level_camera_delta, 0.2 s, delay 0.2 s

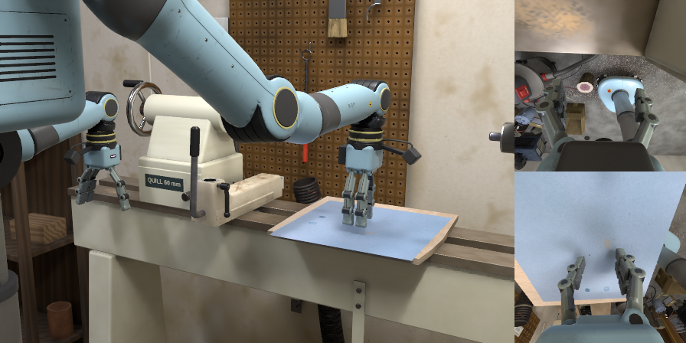R 199 347 1136, -2 100 -1, -51 -2 -86, 52. L -351 388 1363, 0 100 0, 86 0 -51, 104. Camera 1297, 0 22 98, 100 0 0

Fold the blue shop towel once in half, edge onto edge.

R512506520501499499500 L500500500
